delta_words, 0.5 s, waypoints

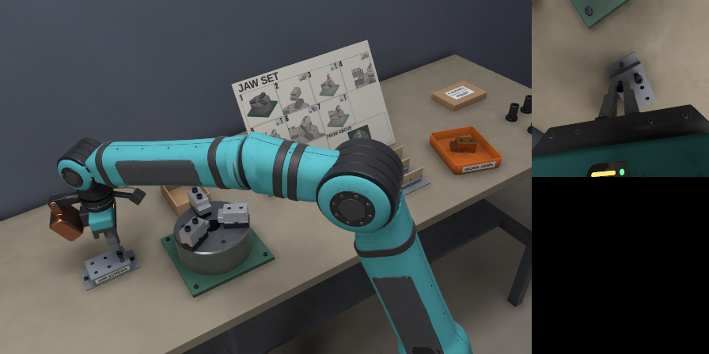R -401 802 806, 0 100 0, 25 0 -97, 12. Camera 858, -5 62 78, 100 7 0

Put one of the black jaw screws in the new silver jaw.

R right 8 up 86 ccw 27 close 12
